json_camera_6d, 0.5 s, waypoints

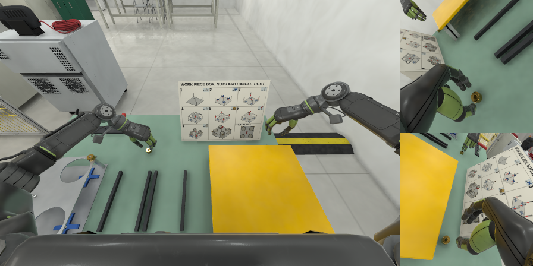R 336 -4 586, -2 67 74, -97 -19 15, 36, tips 15 21 124, 24 72 126, 6 72 126, -10 40 66, -21 39 60. L -259 63 642, 1 61 79, -99 -8 7, 35, tips 15 -22 124, 23 -72 126, 7 -72 125, -10 -40 66, -22 -39 59. Base. Head 0 52. Camera 592, 0 -62 -79
{"right": {"position": [0.336, -0.004, 0.586], "rotation": [-0.247, 0.713, -0.656, -0.969, -0.195, 0.152], "gripper": 0.036, "thumb": [0.015, 0.021, 0.124], "index": [0.024, 0.072, 0.126], "middle": [0.006, 0.072, 0.126], "ring": [-0.010, 0.040, 0.066], "little": [-0.021, 0.039, 0.060]}, "left": {"position": [-0.259, 0.063, 0.642], "rotation": [-0.104, 0.790, -0.604, -0.995, -0.078, 0.070], "gripper": 0.035, "thumb": [0.015, -0.022, 0.124], "index": [0.023, -0.072, 0.126], "middle": [0.007, -0.072, 0.125], "ring": [-0.010, -0.040, 0.066], "little": [-0.022, -0.039, 0.059]}, "base": [0.000, 0.000, 0.000], "head": [-0.001, 0.902]}

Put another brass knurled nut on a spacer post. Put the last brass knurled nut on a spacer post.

{"right": {"position": [0.342, 0.026, 0.628], "rotation": [-0.178, 0.723, -0.668, -0.984, -0.142, 0.108], "gripper": 0.036, "thumb": [0.015, 0.022, 0.124], "index": [0.024, 0.072, 0.125], "middle": [0.006, 0.072, 0.126], "ring": [-0.010, 0.040, 0.066], "little": [-0.021, 0.039, 0.059]}, "left": {"position": [-0.260, 0.064, 0.641], "rotation": [-0.104, 0.790, -0.604, -0.995, -0.077, 0.070], "gripper": 0.036, "thumb": [0.015, -0.022, 0.124], "index": [0.023, -0.072, 0.126], "middle": [0.007, -0.072, 0.125], "ring": [-0.010, -0.040, 0.066], "little": [-0.021, -0.039, 0.059]}, "base": [0.000, 0.000, 0.000], "head": [-0.001, 0.902]}
